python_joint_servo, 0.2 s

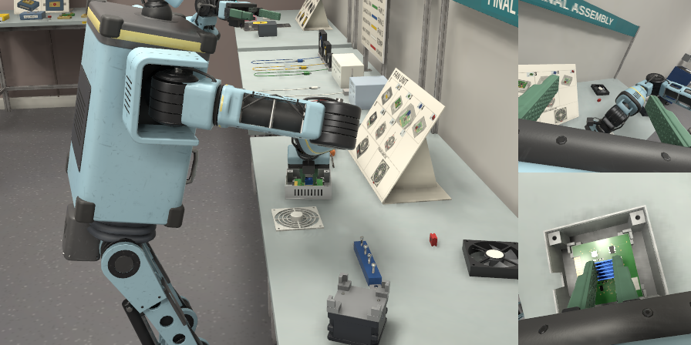R joints 94 24 -108 104 -120 41 26, 443 18 39, 22 48 -85, 91 -41 0, 21. L joints 44 47 13 134 -79 64 2, 386 216 460, 49 -87 -7, -86 -49 14, 110. Torso joints 489. Base. Camera -220 -1513 756, 29 87 -39, 94 -33 -2
right.servo_j([1.641, 0.427, -1.891, 1.811, -2.088, 0.718, 0.450])
right.gripper.move(0.021)
left.servo_j([0.761, 0.815, 0.230, 2.339, -1.381, 1.117, 0.042])
left.gripper.move(0.110)
torso.move(0.489)
base.move(0.000, 0.000, 0.000)

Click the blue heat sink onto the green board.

right.servo_j([1.631, 0.424, -1.894, 1.801, -2.094, 0.714, 0.447])
right.gripper.move(0.000)
left.servo_j([0.763, 0.815, 0.229, 2.337, -1.381, 1.117, 0.041])
